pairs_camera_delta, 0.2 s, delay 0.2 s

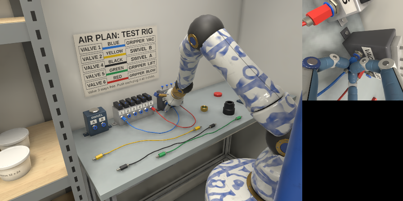R 94 17 1118, -17 33 93, 50 -78 37, 6, tips 0 -16 133, 3 2 127, -12 7 133. Base. Camera 532, -5 -91 -41

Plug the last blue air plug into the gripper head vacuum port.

position x=-1 y=-1 z=+1 rotation rx=+0.1 ry=+0.0 rz=+0.0 grip=+8 thumb thumb_x=+0 thumb_y=-4 thumb_z=+0 index index_x=+4 index_y=+2 index_z=+0 middle middle_x=-3 middle_y=+2 middle_z=+0 | base forward=+0 left=+0 turn_left=+0.0
